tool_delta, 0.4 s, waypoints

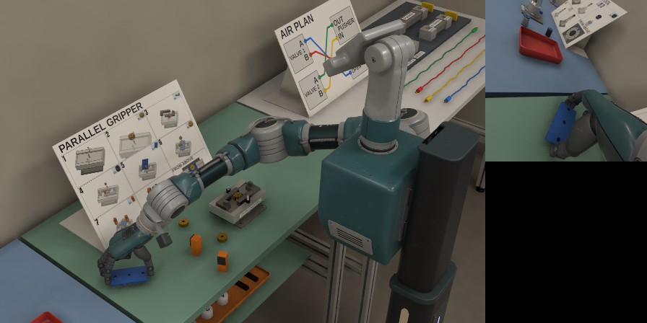R -270 1141 1128, 0 100 0, -98 0 -19, 84, tips 16 -1 125, 24 98 126, 6 97 125, -10 40 66, -22 39 60. Base. Camera 1162, 0 59 81, 100 0 0

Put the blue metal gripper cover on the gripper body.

R500500500500500500483t500508500i499496500m500495500r500500499l500500499 B499500500
